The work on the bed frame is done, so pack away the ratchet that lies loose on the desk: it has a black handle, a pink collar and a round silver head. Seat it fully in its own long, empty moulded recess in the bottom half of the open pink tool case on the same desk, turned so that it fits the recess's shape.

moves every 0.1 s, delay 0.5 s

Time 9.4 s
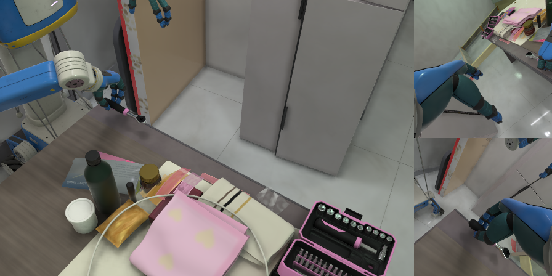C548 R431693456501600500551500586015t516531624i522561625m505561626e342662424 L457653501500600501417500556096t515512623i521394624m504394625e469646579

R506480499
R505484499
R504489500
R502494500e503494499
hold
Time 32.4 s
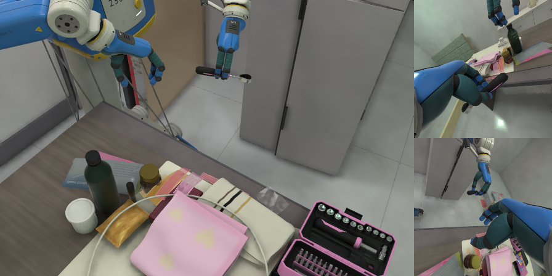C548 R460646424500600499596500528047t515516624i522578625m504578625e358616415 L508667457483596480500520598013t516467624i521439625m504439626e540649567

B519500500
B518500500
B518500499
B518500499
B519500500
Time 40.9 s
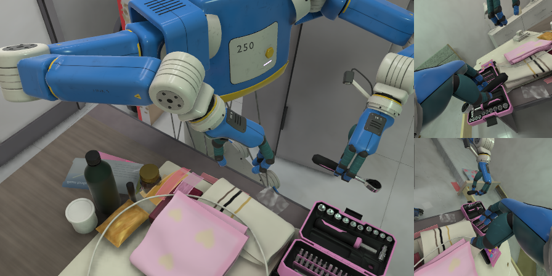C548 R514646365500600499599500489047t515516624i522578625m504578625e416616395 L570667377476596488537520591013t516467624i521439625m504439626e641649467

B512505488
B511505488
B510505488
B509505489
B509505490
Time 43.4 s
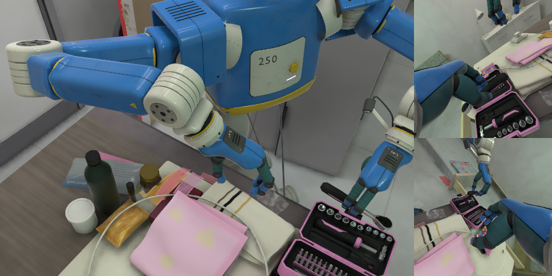C548 R513646355500600499597500476047t515516624i522578625m504578625e420616399 L570668358475596492549520585013t516467624i521439625m504439626e654649438

L501513495
L501513495
L501513495500500499500
L501513496
L500513497500500499500
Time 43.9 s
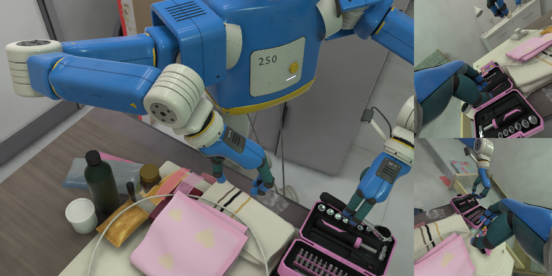C548 R513646355500600499597500476047t515516624i522578625m504578625e420616399 L570673355476597492550519585013t515467624i520439625m504439626e652651437

L500514498500500499500
L500514499500500499500
L501515499500500499500
L501516499500500499500
L501516499500500499500
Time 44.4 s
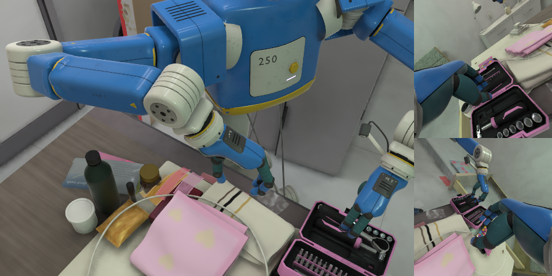C548 R513646355500600499597500476047t515516624i522578625m504578625e420616399 L571680352478597493550517585013t515467624i520439625m504439626e650654435

L500514500
L500512500501500499500
L501509501
L501507501
hold
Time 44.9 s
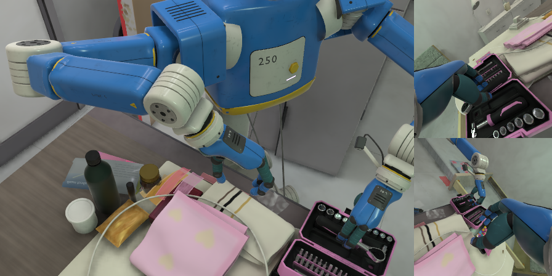C548 R513646355500600499597500476047t515516624i522578625m504578625e420616399 L571688351479598494550516585013t515467624i520439625m504439626e649657436

hold
hold
hold
hold
L500497501
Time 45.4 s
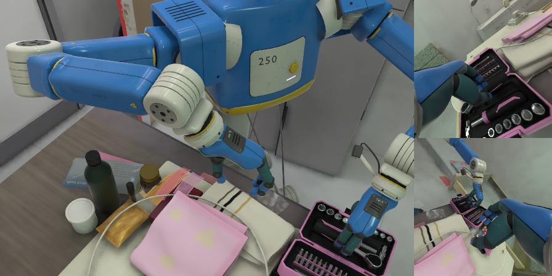C548 R513646355500600499597500476047t515516624i522578625m504578625e420615399 L571694351480598495550514585013t515467624i520439625m504439626e648660436

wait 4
L501499501
L502500501499499500500
L502501502
L502501502500499500500
L502501502
L502501501
L501501502
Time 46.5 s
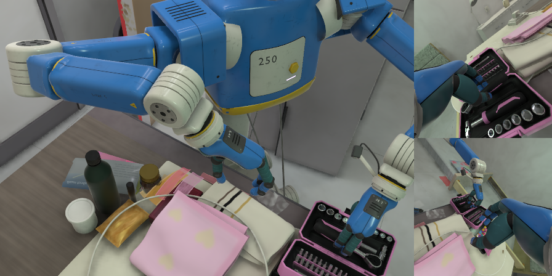C548 R513646355500600499597500476047t515516624i522578625m504578625e420615399 L571694350480598495551515585013t515467624i520439625m504439626e648660436

L501501501
L500501502t503470487
hold
L500500502
L501500501
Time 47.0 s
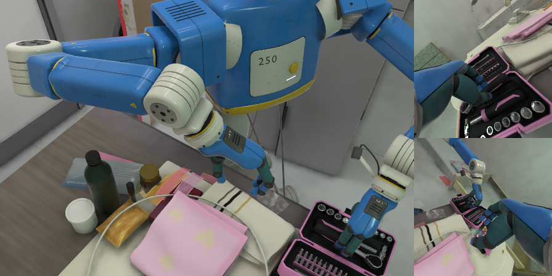C548 R513646355500600499597500476047t515516624i522578625m504578625e420615399 L571696351480598495550515586013t515467624i520439625m504439626e648661436

L501501501
L500500501
hold
L500499501
L500500501
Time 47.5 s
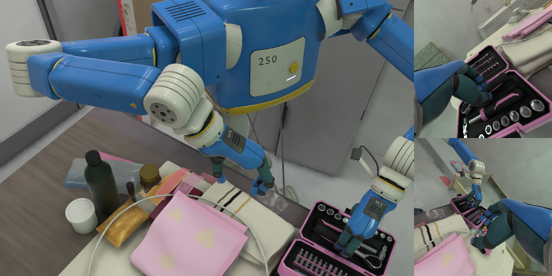C548 R513646355500600499597500476047t515516624i522578625m504578625e420615399 L571697351480598495549515586013t515467624i520439625m504439626e648661437

L500501501
hold
L501500502
hold
L501500502
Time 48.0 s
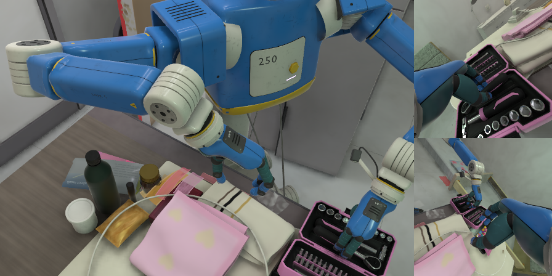C548 R513646355500600499597500476047t515516624i522578625m504578625e420615399 L571698351480598495549515586013t515467624i520439625m504439626e648662437

hold
L500500501
hold
hold
L501499501
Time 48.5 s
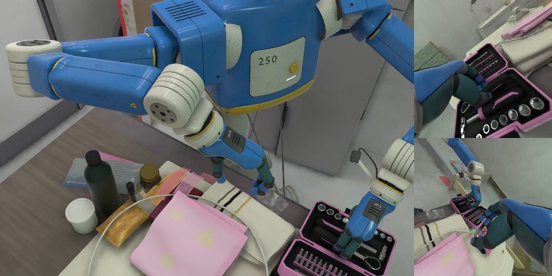C548 R513646355500600499597500476047t515516624i522578625m504578625e420615399 L572699351480598495549515586013t515467624i520439625m504439626e648662437

hold
hold
L500499501
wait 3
L500500501
hold
hold
Lt501477491i500515494m500509496
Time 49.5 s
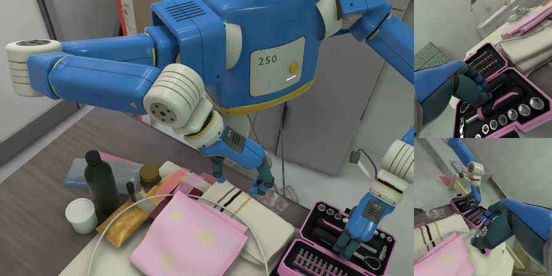C548 R513646355500600499597500476047t515516624i522578625m504578625e420615399 L571699351480598494549515586013t515468624i520439625m504440626e648663437

Lt500492498i500505498m500503499
Lt500501500i500499500m500499500
Lt500502500i499496500m500496500
Lt500503499i500495500m500495500
Li500496500
Lt500502500i500499500m500495501
Li500501500m500494501
hold
Lm500493502
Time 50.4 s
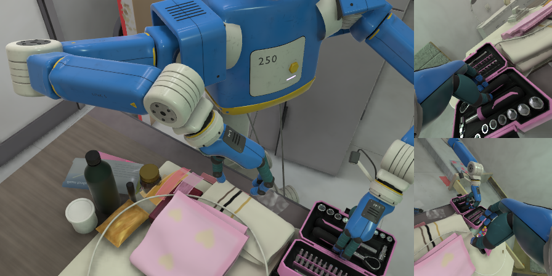C548 R513646355500600499597500476047t515516624i522578625m504578625e420615399 L571699351480598494549515586018t515471625i521438625m504439625e648663437

hold
Lt501502500m500493503
Lm500492503
Lm500492503
Lm500492503
Lt500503500m500491503
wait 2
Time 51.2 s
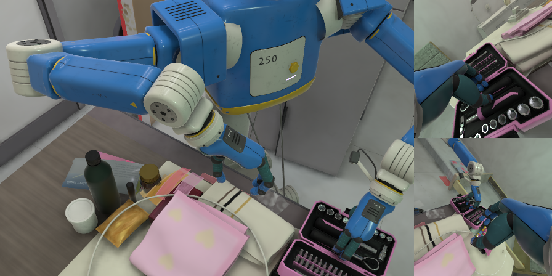C548 R513646355500600499597500476047t515516624i522578625m504578625e420616399 L571699351480598494549515586021t515472624i521436625m504437624e648663437

hold
L499499501t499491501i501503501m499503501
L499498501500500499500m500504500
L500496500500500497500t500496500i500505500m500506499
L501494498501500495500t500498499i500504499m500504499
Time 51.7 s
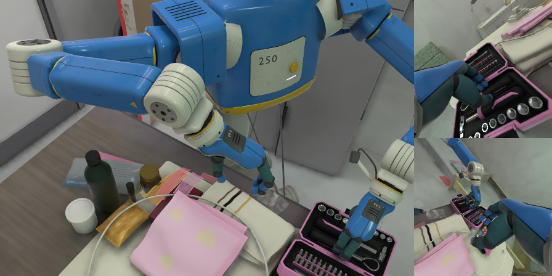C548 R513646355500600499597500476047t515516624i522578625m504578625e420616399 L572699351480598494549515586022t516472624i521436625m505436625e648663437

L502494497501500494500t501494498i499505498m500502499
L503496497501500494500t501492498i500505498m500502499
L504497497501500493500t500499501i500502501m500502501
L504498498501500493500t500494498i500504499m500503499
L502499498501501494500t499503501i500500501m500501500
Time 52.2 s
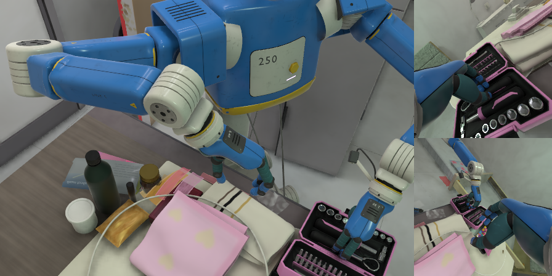C548 R513646355500600499597500476047t515516624i522578625m504578625e420616399 L571699351483598494550514586011t515466624i521440626m504440625e648662437

L501500499t500492497i500505498m500503498
L501500499t500504501i500498501m500499501
L501501500t501494498i500503498m500502499
L501502501t500499500i500501500m500500501
Lt500497500m500501500
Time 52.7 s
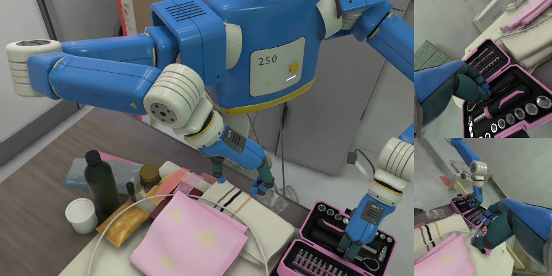C548 R513646355500600499597500476047t515516624i522578625m504578625e420615399 L573698349494600496551506586000t516459623i521446624m504444624e646658432

L501503501t500499500
L500499500t500505502i500497501m500499501
L501499500t500506502
Lt500507502
Lt500503501
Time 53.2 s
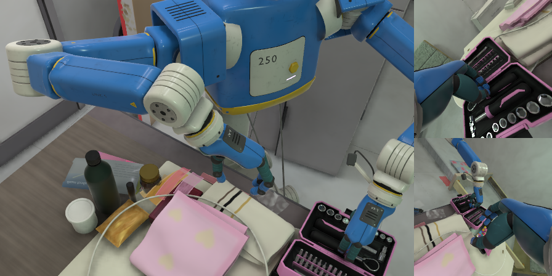C548 R513646355500600499597500476047t515516624i522578625m504578625e420615399 L573698348495600497552505585000t515458623i521446624m504445624e645658431

hold
hold
hold
Lt499501500
hold
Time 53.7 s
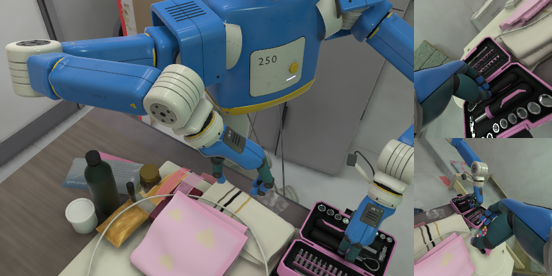C548 R513646355500600499597500476047t515516624i522578625m504578625e420615399 L573698348495600497552505586004t516463624i521444625m504444625e645657431

hold
L500500501
L500501501
Lt500500499
L501502502
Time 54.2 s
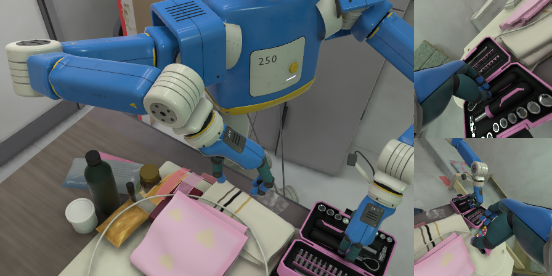C548 R513646355500600499597500476047t515516624i522578625m504578625e420615399 L574698348495600497552505586005t515464625i521443625m504444626e645658431

hold
Lt500499500
Li500502499m500502499
L500501501t501495499i500504499m500503499
hold
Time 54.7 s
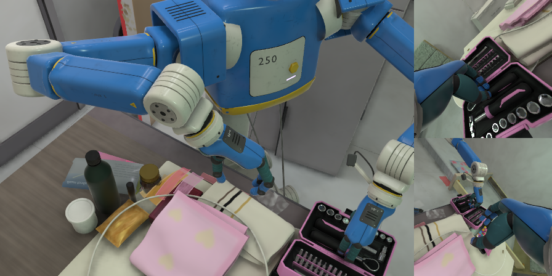C548 R513646355500600499597500476047t515516624i522578625m504578625e420615399 L573699348495600497552505586005t515463624i521443625m504444626e645658431

Lt501496499
L500502501t501496499m500504499
hold
Li500502499
L501502501
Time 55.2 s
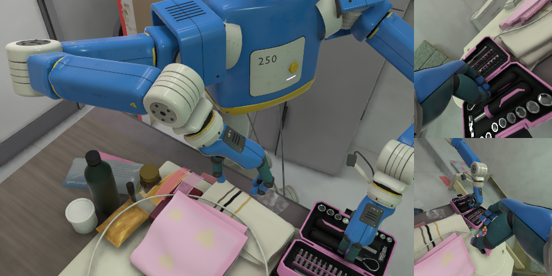C548 R513646355500600499597500476047t515516624i522578625m504578625e420615399 L573699348495600497552505585003t515462624i521446625m504443626e645658432

Lt501497499i500501500m500503499
Li500499501
Lt501498500m500502499
L501499501
L501497501t501500500i500498500m500501499
L501495502t500501500i500496500m500499499
L501491502t500502500i500495500m500498499
L501485502t500502500
L501481503
L501479504t500509500i500491500m500491500
L502478505t500520500i500480500m501484500
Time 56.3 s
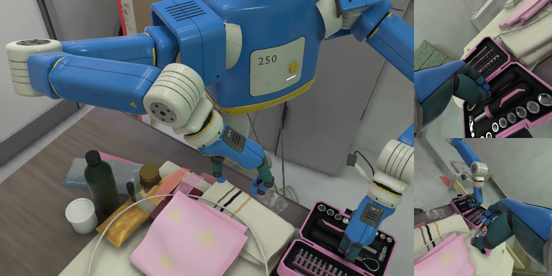C548 R513646355500600499597500476047t515516624i522578625m504578625e420615399 L574698348495600497552505585002t515462624i521446625m504444626e645658431

L502476505t500530501i500470501m501471501
L502478505t500536500i500466500m500468501
L501479505t500529498i500472498m500473501
L502480506t500517497i500484498m500481499
L502480508
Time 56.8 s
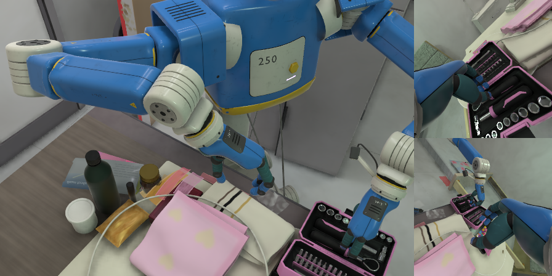C548 R513646355500600499597500476047t515516624i522578625m504578625e420615399 L574693349495600497552505586012t515466624i521440625m504440625e646655431

L503481509m500495499
L503482509
L502483509
L502484510
L503485510
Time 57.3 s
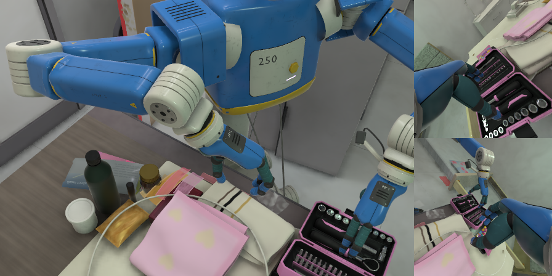C548 R513646355500600499597500476047t515516624i522578625m504578625e420615399 L575683351495600497552505586096t515509624i521395624m504399626e648650431

L503485511
L503486512
L504487513
L504489512
L504491510
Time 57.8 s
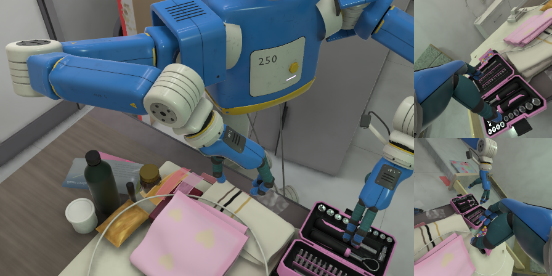C548 R513646355500600499597500476047t515516624i522578625m504578625e420615399 L576675355495600497552505586096t515512623i521394624m504394625e650646433

L503493508
L502495506
hold
L501498502
hold
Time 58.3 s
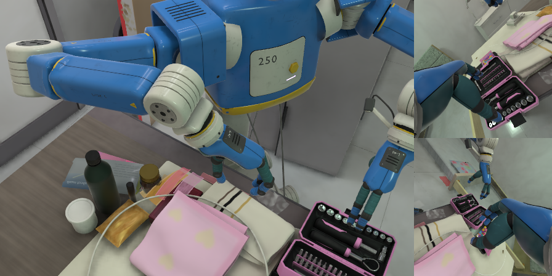C548 R513646355500600499597500476047t515516624i522578625m504578625e420615399 L577669360495600497552505586096t515512623i521394624m504394625e653643435

hold
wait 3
L501499502
hold
hold
L500499501
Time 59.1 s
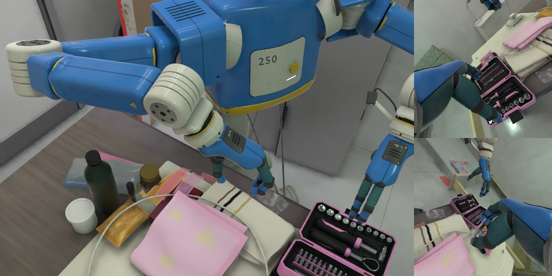C548 R513646355500600499597500476047t515516624i522578625m504578625e420616399 L578667362495600497552505586096t515512623i521394624m504394625e654643436

hold
hold
hold
hold
hold
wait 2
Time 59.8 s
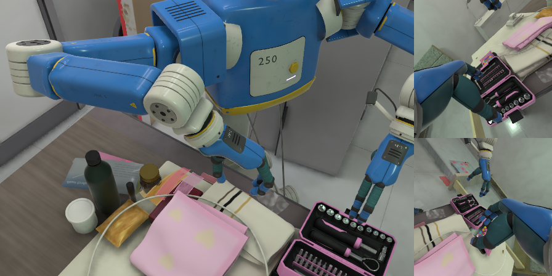C548 R513646355500600499597500476047t515516624i522578625m504578625e420616399 L578667362495600497552505586096t515512623i521394624m504394625e654643437

hold
hold
hold
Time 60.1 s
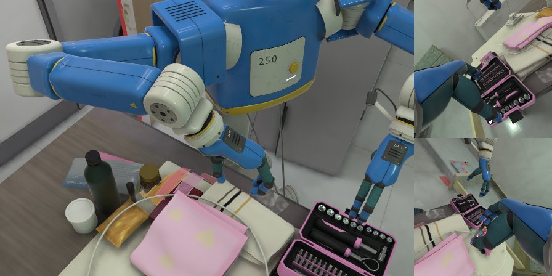C548 R513646355500600499597500476047t515516624i522578625m504578625e420616399 L578667362495600497552505586096t515512623i521394624m504394625e654643437

hold
hold
hold
hold
hold
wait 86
done
